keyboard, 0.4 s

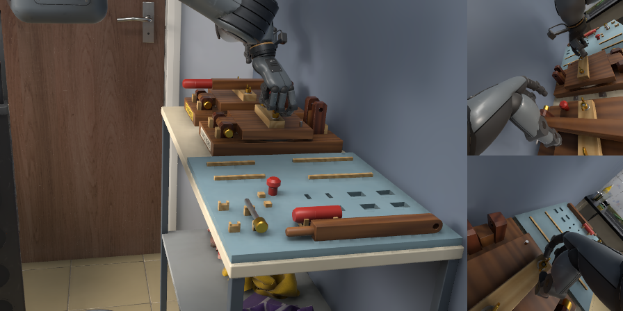R 119 347 1270, -8 99 15, 55 17 -82, 17, tips 18 23 107, 26 69 109, 6 44 75, -13 40 66. L 98 268 1584, 15 98 -14, -72 21 66, 56, tips 17 3 124, 28 -95 125, 6 -44 75, -13 -41 66. Base. Camera 1246, 2 34 94, 100 -6 0

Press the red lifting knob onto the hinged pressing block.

R> a2 r24 s23 x1
